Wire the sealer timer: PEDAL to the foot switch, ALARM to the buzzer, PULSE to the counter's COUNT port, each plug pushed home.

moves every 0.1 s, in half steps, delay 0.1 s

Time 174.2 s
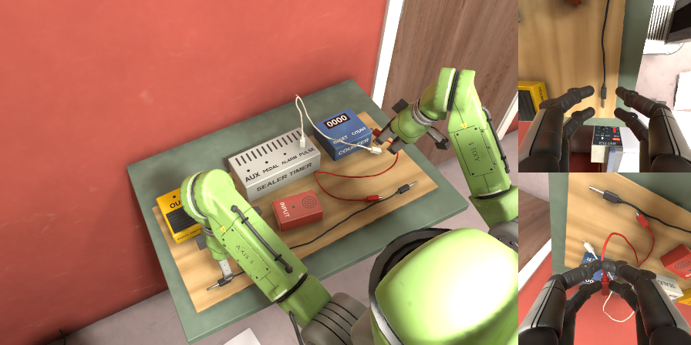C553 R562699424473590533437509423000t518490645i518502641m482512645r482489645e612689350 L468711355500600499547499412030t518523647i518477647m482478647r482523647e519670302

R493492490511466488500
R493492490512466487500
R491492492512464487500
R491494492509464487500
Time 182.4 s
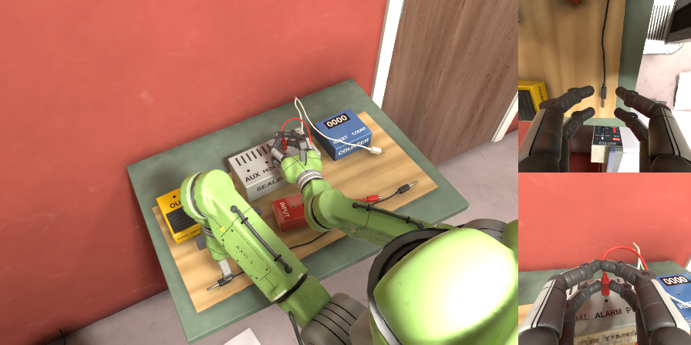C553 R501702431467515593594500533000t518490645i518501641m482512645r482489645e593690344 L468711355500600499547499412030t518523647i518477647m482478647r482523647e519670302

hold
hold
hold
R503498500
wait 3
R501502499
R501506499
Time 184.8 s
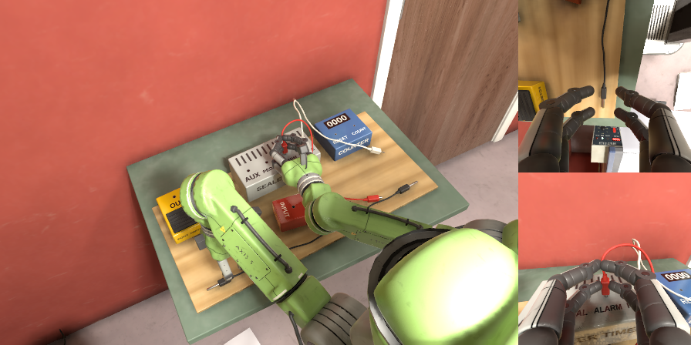C553 R501706431467515593594500533000t518490645i518501641m482512645r482489645e593690344 L468711355500600499547499412030t518523647i518477647m482478647r482523647e519670302

hold
hold
hold
R503506497
R503510497
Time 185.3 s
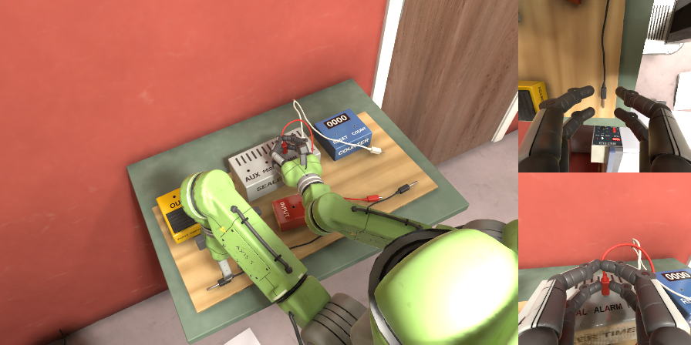C553 R501706431467515593594500533000t518490645i518501641m482512645r482489645e593690344 L468711355500600499547499412030t518523647i518477647m482478647r482523647e519670302

R503514500
R503516500
R503516500
R503518500
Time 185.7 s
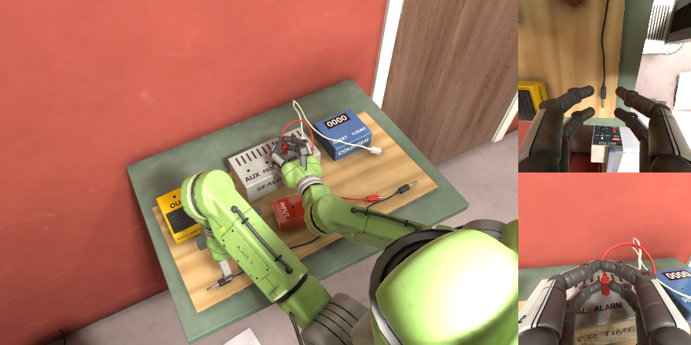C553 R501707431467515593594500533000t518490645i518501641m482512645r482489645e593690344 L468711355500600499547500412030t518523647i518477647m482478647r482523647e519670302

hold
hold
hold
hold
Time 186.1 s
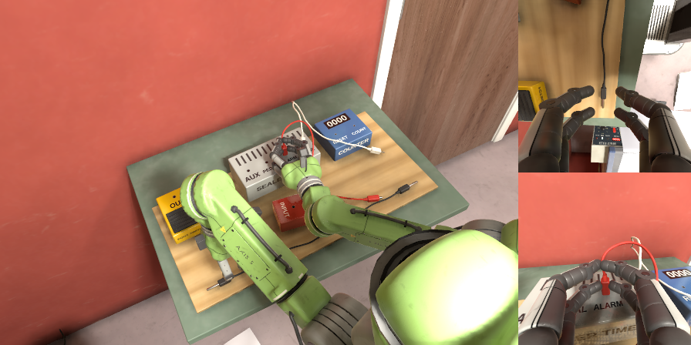C553 R501708431467515593594500533000t518490645i518501641m482512645r482489645e593690344 L468711355500600499547499412030t518523647i518477647m482478647r482523647e519670302

R503512500
R501514499
R503518497
R504520498
R503520500
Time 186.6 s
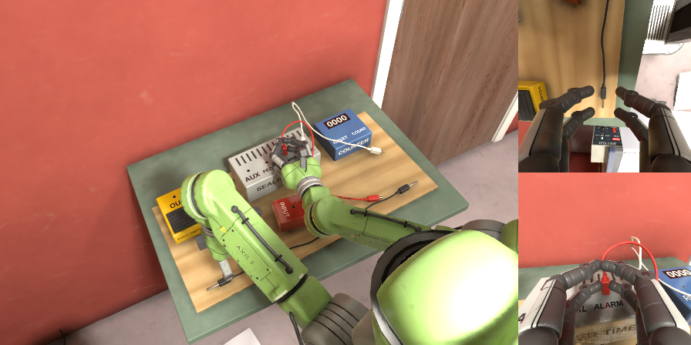C553 R501708431467514593594501533000t518490645i518501641m482512645r482489645e592690344 L468711355500600499547500412030t518523647i518477647m482478647r482523647e519670302

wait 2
R503522500
R503524500
R504526501
R504528501
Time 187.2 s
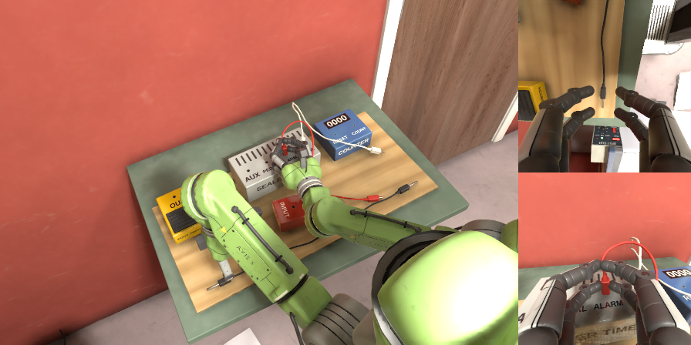C553 R501708431467514593594501533000t518490645i518501641m482512645r482489645e592690344 L468711355500600500547500412030t518523647i518477647m482478647r482523647e519670302

hold
hold
R504522501
R503516503
R501510501
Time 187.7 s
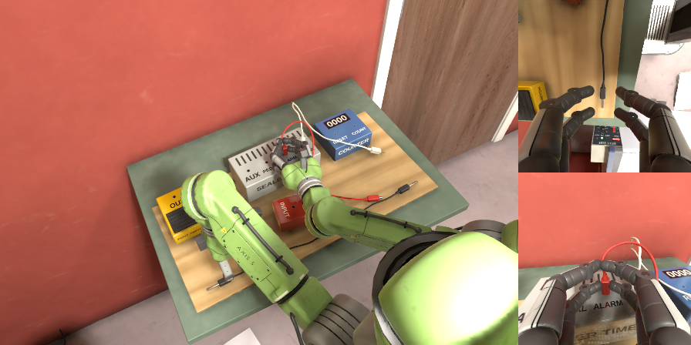C553 R501708431467514593594501533000t518490645i518501641m482512645r482489645e592690344 L468711355500600500547500412030t518523647i518477647m482478647r482523647e519670302

R501504501
R503500500
R501496499
hold
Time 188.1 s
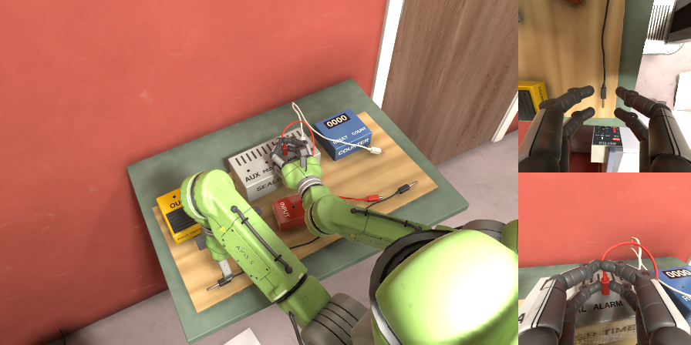C553 R501708431467515593594500533000t518490645i518501641m482512645r482489645e593690344 L468711355500600499547499412030t518523647i518477647m482478647r482523647e519670302

hold
R501496499
R501494499
hold
R503492500
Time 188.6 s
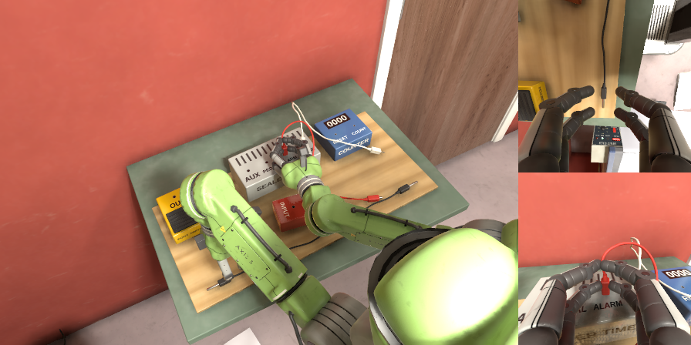C553 R501708431467516593594500533000t518490645i518501641m482512645r482489645e593690344 L468711355500600499547499412030t518523647i518477647m482478647r482523647e519670302

hold
hold
hold
R503496497
R501500499
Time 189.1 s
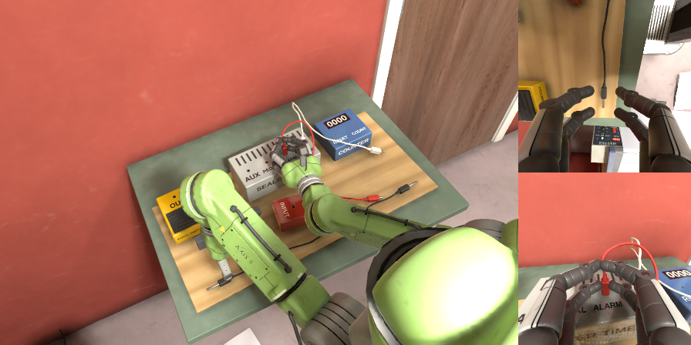C553 R501708431467516593594500533000t518490645i518501641m482512645r482489645e593690344 L468711355500600499547499412030t518523647i518477647m482478647r482523647e519670302

R501502499
R501504499
hold
hold
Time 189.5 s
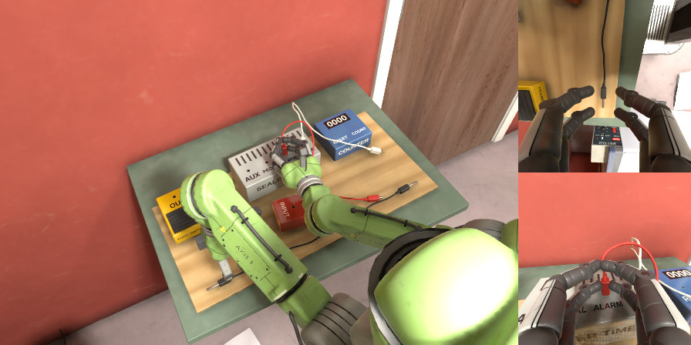C553 R501708431467515593594500533000t518490645i518501641m482512645r482489645e593690344 L468711355500600499547499412030t518523647i518477647m482478647r482523647e519670302

Rt500522488i500478487m500465480r500534479
Rt500510495i500494497m500481491r500518491
Rt500495500i500513504m500501499r500498499
Rt501491501i500519506m500508501r500490501
Rt501489501i500521506m500509501r500489501
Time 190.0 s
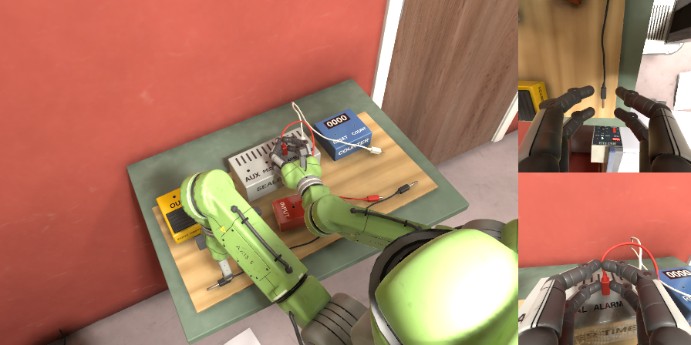C553 R500708431467515593594500533003t518488645i518506642m482514645r482487645e593690344 L468711355500600499547499412030t518523647i518477647m482478647r482523647e519670302

Rt500493501i500515503m500508501
Ri500505501m500503501r500497501
Ri500499500
Rt500501500m500499500
hold
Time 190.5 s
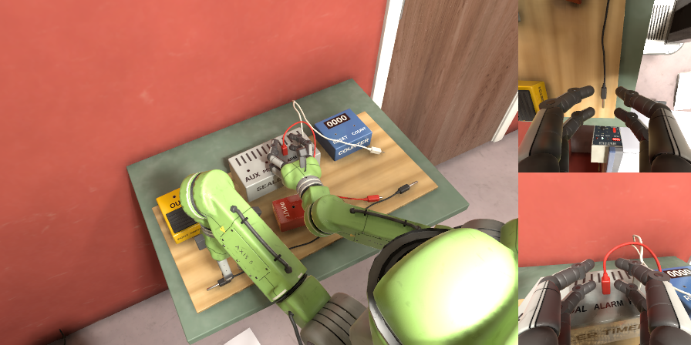C553 R500708431467516593594500533027t518479646i518521647m482522647r482479647e593690344 L468711355500600499547499412030t518523647i518477647m482478647r482523647e519670302

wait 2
R505496491
R509492481
R514488470
R520486464
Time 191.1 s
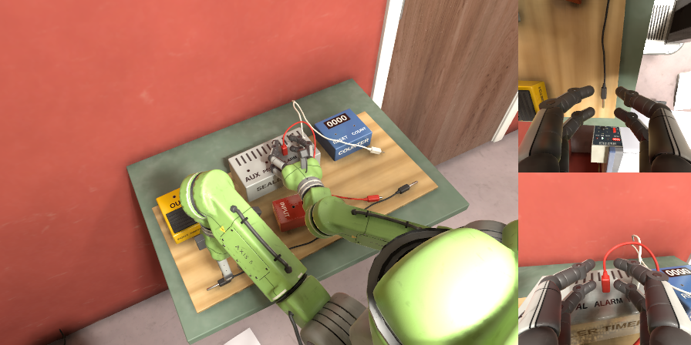C553 R501708429467516593594500533026t518479646i518521647m482521647r482479647e594691343 L468711355500600499547499412030t518523647i518477647m482478647r482523647e519670302

R520488461
R518488460
R517490461
R514490461
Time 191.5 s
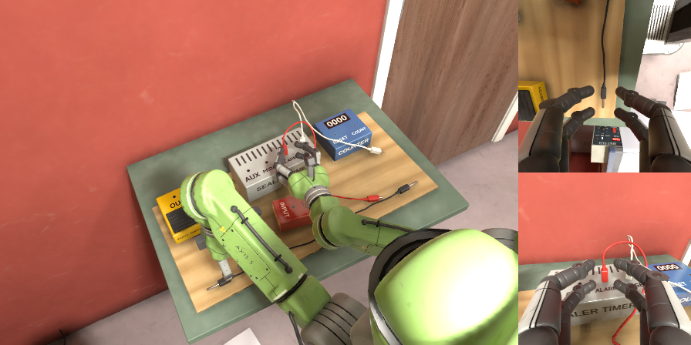C553 R505705420467516593594500533026t518479646i518521647m482521647r482479647e600692339 L468711355500600499547499412030t518523647i518477647m482478647r482523647e519670302

R510494471
R506494481
R505496491
hold
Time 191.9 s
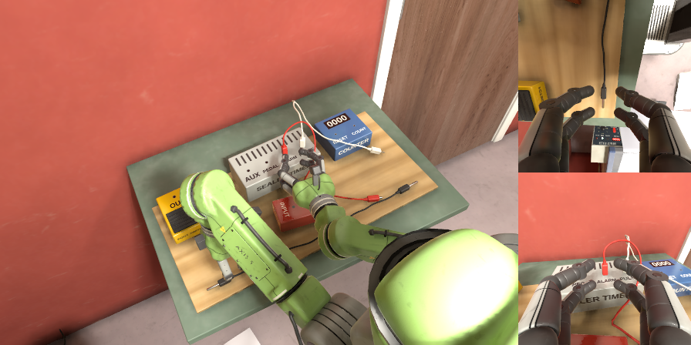C553 R506704415467516593594500533026t518479646i518521647m482521647r482479647e602693338 L468711355500600499547499412030t518523647i518477647m482478647r482523647e519670302

hold
hold
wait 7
R507492498506494500500
R514484497511488502500
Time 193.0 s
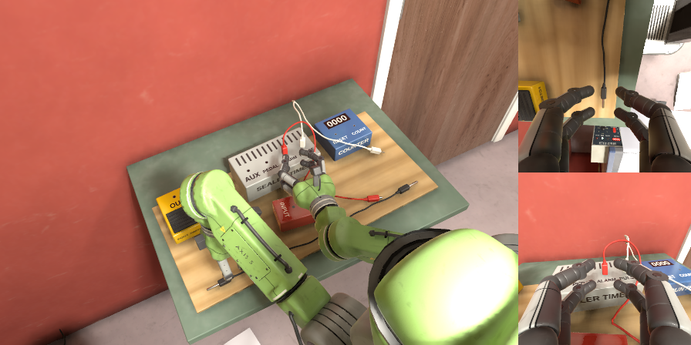C553 R507704414467515593594500534026t518479646i518521647m482521647r482479647e602693338 L468711355500600499547499412030t518523647i518477647m482478647r482523647e519670302

R522478496517482502500
R527470495523476502500
R531468493523472502500
R532468492523470502500
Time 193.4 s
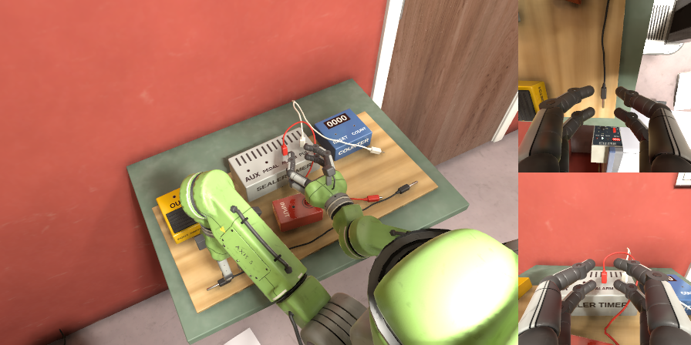C553 R510698413453503588588496547026t518479646i518521647m482521647r482479647e612694336 L468711355500600499547499412030t518523647i518477647m482478647r482523647e519670302

R532466492523470499500
R534468493522470496500
R535470494520470494500
R538474494517470491500
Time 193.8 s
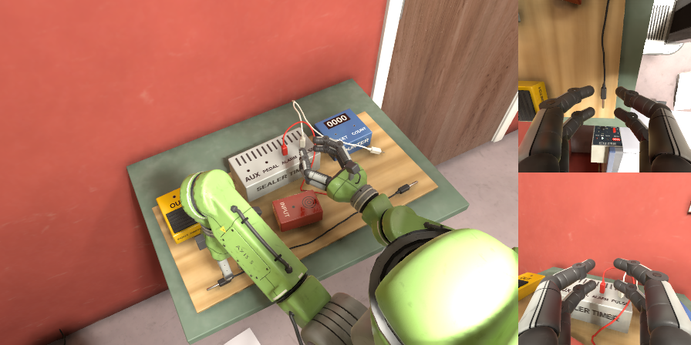C553 R517691411433491573574484566026t518479646i518521647m482521647r482479647e628695330 L468711355500600499547499412030t518523647i518477647m482478647r482523647e519670302

R537478493514472488500
R535484491512476487500
R537490493508480483500
R545496495505480477500
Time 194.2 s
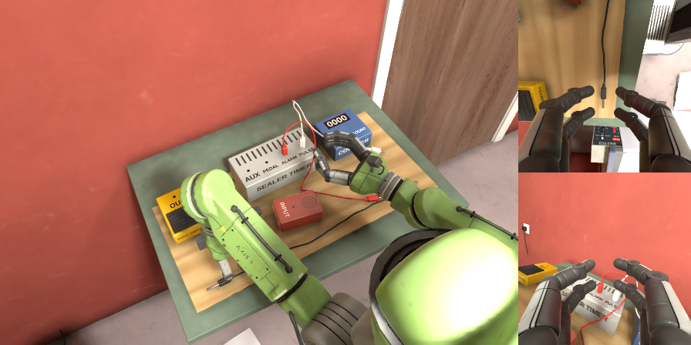C553 R524688410421492561560473575026t518479646i518521647m482521647r482479647e633690324 L468711355500600499547499412030t518523647i518477647m482478647r482523647e519670302

R549498494505478474500
R549502494502480472500
R548508495499482469500
R548514495497484468500
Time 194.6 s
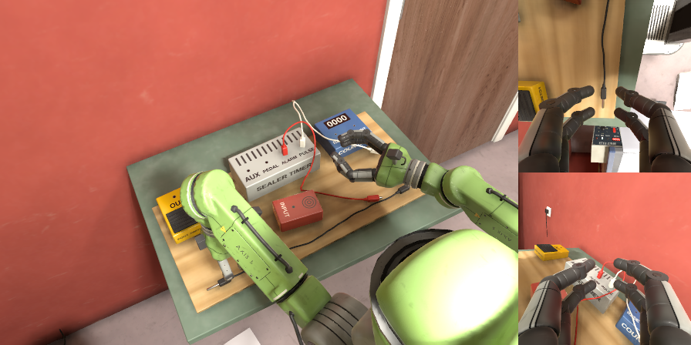C553 R534689408413509548542461582026t518479646i518521647m482521647r482479647e634675317 L468711355500600499547499412030t518523647i518477647m482478647r482523647e519670302

R548516495496488466500
R549518497496490466500
R548520498494492465500
R547522497493492463500
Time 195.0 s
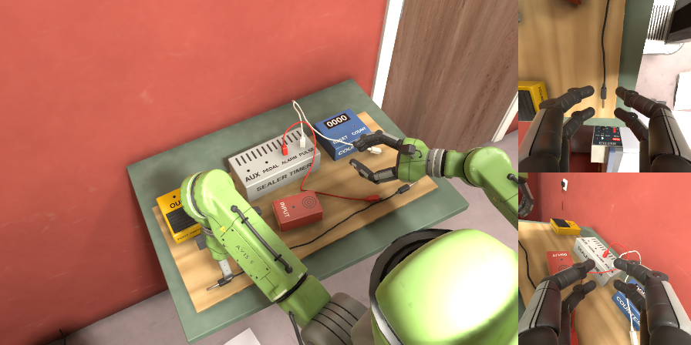C553 R545694407415535539522456587026t518479646i518521647m482521647r482479647e631671313 L468711355500600499547499412030t518523647i518477647m482478647r482523647e519670302

R544520497491492465500
R501498499500500500500e500500500
hold
hold
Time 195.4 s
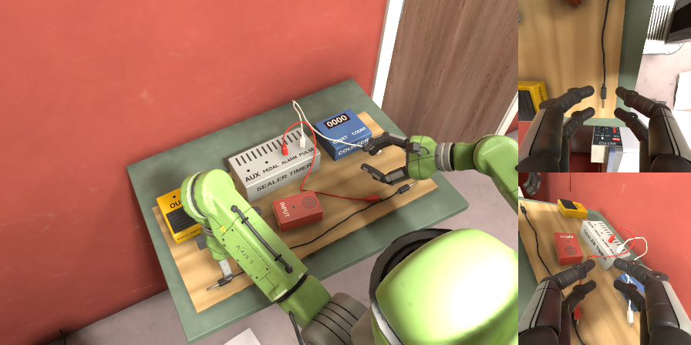C553 R548696407417542537517456588026t518479646i518521647m482521647r482479647e630671313 L468711355500600499547499412030t518523647i518477647m482478647r482523647e519670302

hold
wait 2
R500502503500498494500
R502506507498496487500e492506520
R503508511495492479500
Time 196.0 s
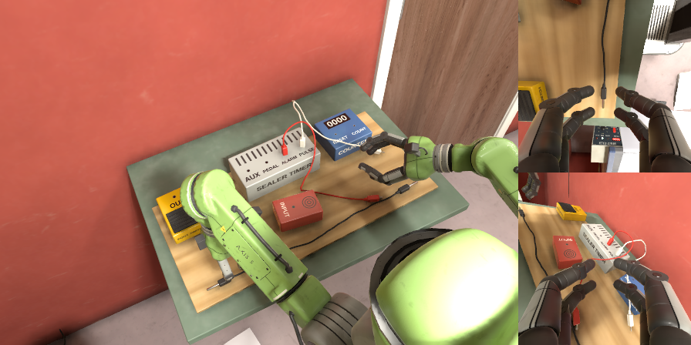C553 R548696407417543537516455588026t518479646i518521647m482521647r482479647e630671313 L468711355500600499547499412030t518523647i518477647m482478647r482523647e519670302

R506510514493490472500e483510542 Le500498500
R506510517493492469500e481512548
R508514515493492469500
R510512512493490469500
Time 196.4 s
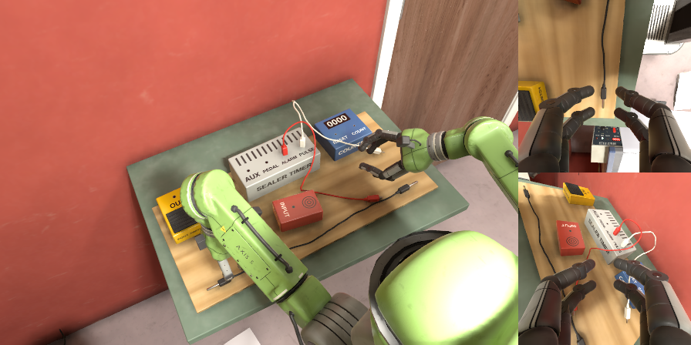C553 R549699410425559530503457590026t518479646i518521647m482521647r482479647e627673322 L468711355500600499547499412030t518523647i518477647m482478647r482523647e519670302

R513514507493490469500
R520518502493490469500
R524520498493490469500
R527520497493490469500
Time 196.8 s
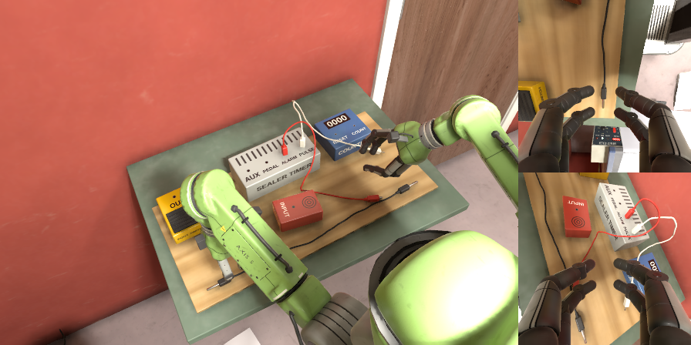C553 R553704412440577521485464592026t518479646i518521647m482521647r482479647e623670332 L468711355500600499547499412030t518523647i518477647m482478647r482523647e519670302

R527520497493492469500
R525520496493492469500
R525522496493490469500
R525526496492490468500
